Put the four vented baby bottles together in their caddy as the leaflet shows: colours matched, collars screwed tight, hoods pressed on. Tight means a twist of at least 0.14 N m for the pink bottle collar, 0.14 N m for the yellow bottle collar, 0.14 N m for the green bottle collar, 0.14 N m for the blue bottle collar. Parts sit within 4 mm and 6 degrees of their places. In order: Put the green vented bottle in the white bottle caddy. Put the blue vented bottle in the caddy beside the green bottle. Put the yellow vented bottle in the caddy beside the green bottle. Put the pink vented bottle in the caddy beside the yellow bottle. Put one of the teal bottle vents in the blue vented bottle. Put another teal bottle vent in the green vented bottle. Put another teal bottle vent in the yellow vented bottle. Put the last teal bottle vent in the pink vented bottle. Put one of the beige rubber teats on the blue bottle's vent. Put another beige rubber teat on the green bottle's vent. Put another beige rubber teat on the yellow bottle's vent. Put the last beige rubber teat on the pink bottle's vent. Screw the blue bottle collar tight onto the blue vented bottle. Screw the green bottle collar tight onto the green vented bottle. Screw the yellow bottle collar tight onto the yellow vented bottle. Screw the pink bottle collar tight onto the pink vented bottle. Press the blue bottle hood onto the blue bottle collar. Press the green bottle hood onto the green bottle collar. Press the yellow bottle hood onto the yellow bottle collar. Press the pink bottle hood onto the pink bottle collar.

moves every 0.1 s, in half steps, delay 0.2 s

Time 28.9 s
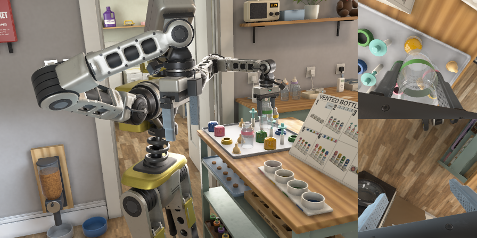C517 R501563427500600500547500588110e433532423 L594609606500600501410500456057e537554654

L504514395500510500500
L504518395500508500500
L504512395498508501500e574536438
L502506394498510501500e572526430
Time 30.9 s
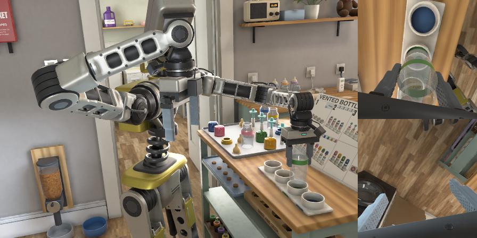C517 R501563427500600500547500588110e433532423 L596624504500600500401500485057e584578574

L500502500
L502520501
L501540502
L501542502
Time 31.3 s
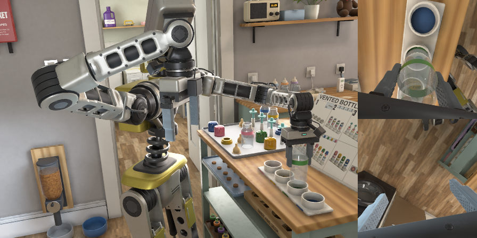C517 R501563427500600500547500588110e433532423 L596624504500600500401500485057e584578575

L501532502
L500522500
L498518501
L500510500
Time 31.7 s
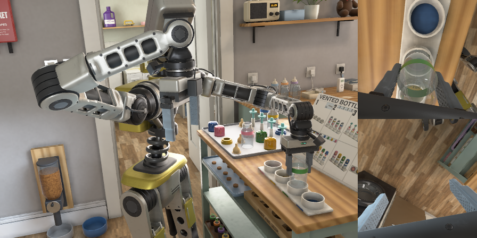C517 R501563427500600500547500588110e433532423 L596632504500600500401500485057e584582575

L500504500
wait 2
L500502500500500500514
L500502500500500500513
hold
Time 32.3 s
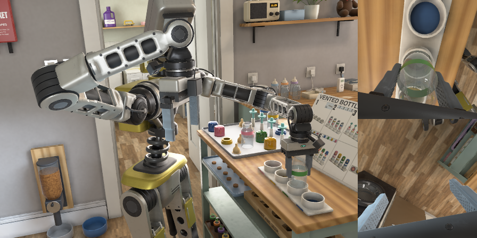C517 R501563427500600500547500588110e433532423 L596634504500600500401500485057e583583575

hold
L500484500
L498454501
L500426506
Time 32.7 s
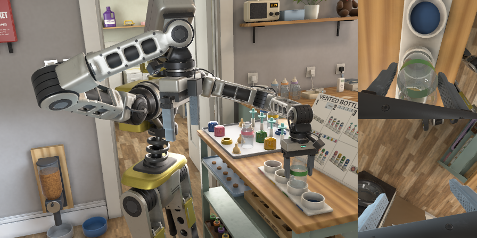C517 R501563427500600500547500588110e433532423 L596634504500600500401500485070e583583575

L501410518
L506412538500494500500e512450536
L508426560496484499500e511452561
L510448582493474498506e504466588
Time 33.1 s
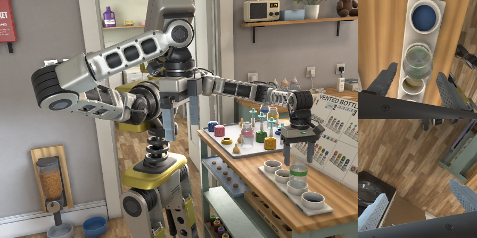C517 R501563427500600500547500588110e433532423 L596623505500600500401500485070e585577577

L510468597493470496500e493484604
L511482601493468496500e483500604
L509492601493468498500e475504603
L510492603493470498500e465494607
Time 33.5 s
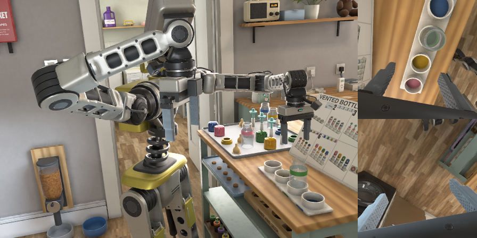C517 R501563427500600500547500588110e433532423 L598608522503600495405502469076e586569594

L513488606493470498500
L513486606493470498500
L510490605493470496500
L510494605495470495500
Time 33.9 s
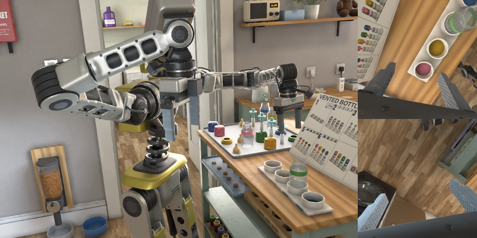C517 R501563427500600500547500588110e433532423 L600605545507599491415501448076e578568617

L509498607496470495500
L511500607498470492500
L513502606498470492500
L513504606500470492500
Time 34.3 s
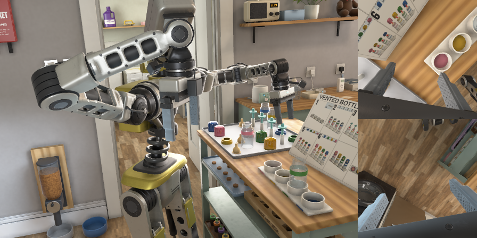C517 R501563427500600500547500588110e433532423 L603604568513598488429501430076e564565637

L510506605500470492500
L511508607499470490500
L515508612499470490500
L515506614499470490500e428482524
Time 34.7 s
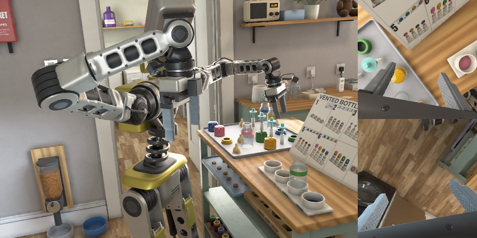C517 R501563427500600500547500588110e433532423 L605605591522597491447504416076e546559650

L512506611500470492500
L513504608500470492500
L512502611500470492500
L512500611499470490500
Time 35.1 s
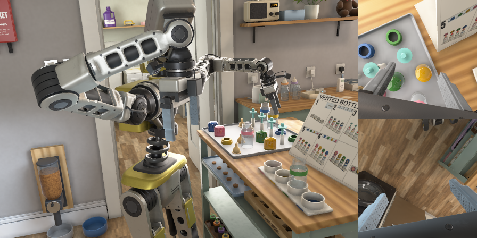C517 R501563427500600500547500588110e433532423 L608606615530595496467506406076e531554656

L510502611499470490500
L510504609499470490500e472502504
L511506607499470490500
L510504605499470490500
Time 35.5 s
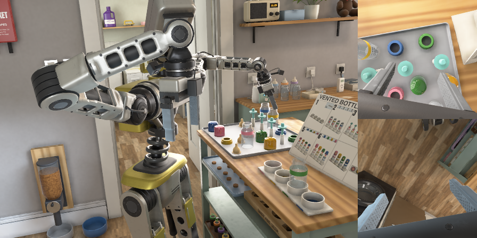C517 R501563427500600500547500588110e433532423 L611607639537593503490507401076e521551657

L507506608500470492500
L508506610500470492500
L510504611499470490500
L514504610499470490500e515516500
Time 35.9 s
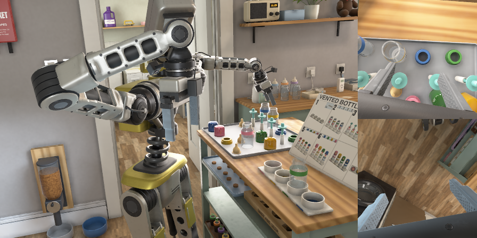C517 R501563427500600500547500588110e433532423 L613608662541590511513506401076e518552657

L515506608500470492500
L517508605500470492500
L515508606501470489500
L509514591502474491500
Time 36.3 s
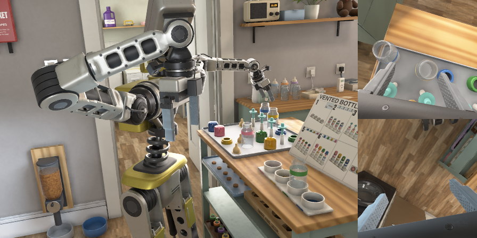C517 R501563427500600500547500588110e433532423 L615609686544588519535503406076e522554657

L505524563500482494500
L503526534499488496500
L502514514
hold
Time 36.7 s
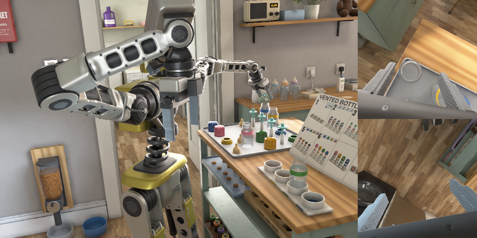C517 R501563427500600500547500588110e433532423 L617612705545585527552500414076e530557656

hold
hold
hold
L502520501
L502542501
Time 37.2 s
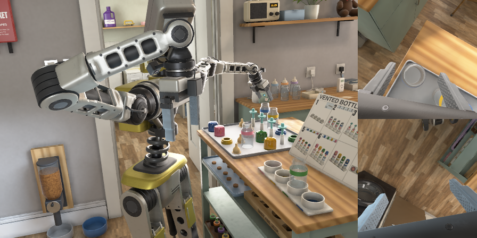C517 R501563427500600500547500588110e433532423 L617614707545585528554500416076e531558656

L502560501
L500566500
L499562502
L499552502
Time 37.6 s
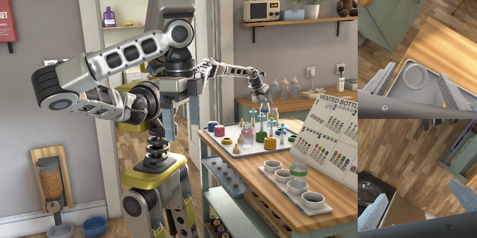C517 R501563427500600500547500588110e433532423 L618622707545585528554500416076e534559655

L501538502
L500526500
L498514501
L500504500
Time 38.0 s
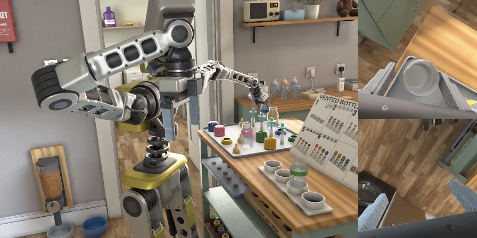C517 R501563427500600500547500588110e433532423 L618633708545585528554500416076e538562654

hold
hold
L500500500500500500460
L500500500500500500460
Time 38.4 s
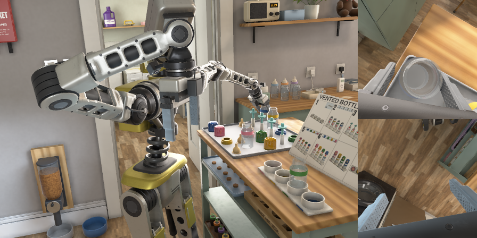C517 R501563427500600500547500588110e433532423 L618635708545585528554500416076e539562653

L500500500500500500460
L500500500500500500490
L500496500500500500490
L498470501500500500490e481498507
L498440501e469494509
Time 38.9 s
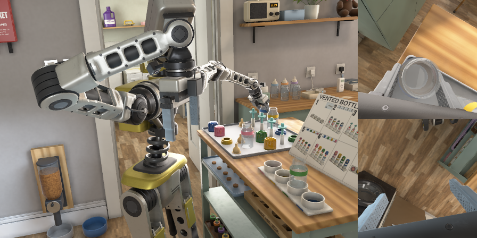C517 R501563427500600500547500588110e433532423 L618635708545585528554500416057e539562653

L499412498
L502396493
L503394481
L502402464
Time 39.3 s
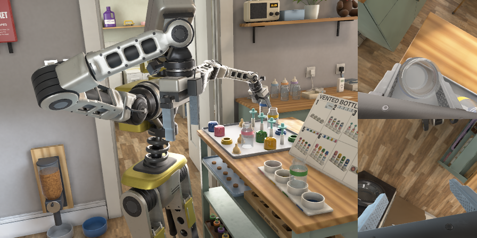C517 R501562427500600500547500588110e433532423 L618624708545585528554500416057e534560655

L499420438500502500500
L495440416e458478505
L494458402500504500500e460484505
L491472394e466488503
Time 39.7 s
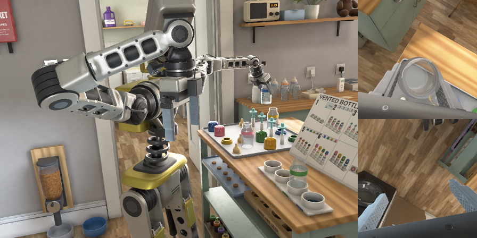C517 R501563427500600500547500588110e433532423 L618603700545585528553500415057e527554656

L493478392
L493480392498502501500
L493480392498504501500
L493480394
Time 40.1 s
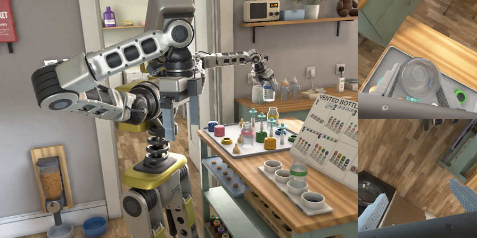C517 R501563427500600500547500588110e433532423 L616595678545585528552501415057e519551657

L495484393
L497488393498504501500e522504498
L493488394e529512498
L489488393
